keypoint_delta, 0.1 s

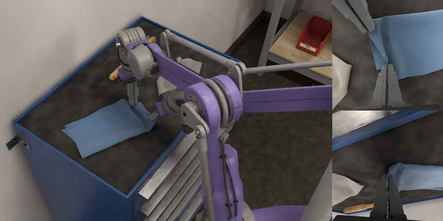R -13 973 790, -37 85 37, -83 -13 -54, 2. L -83 980 861, -1 100 -6, -89 -4 -45, 2. Camera 1974, 2 77 64, 100 -2 0

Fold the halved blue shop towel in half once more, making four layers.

R482481490489500490497500494 L473477480520502517512498513
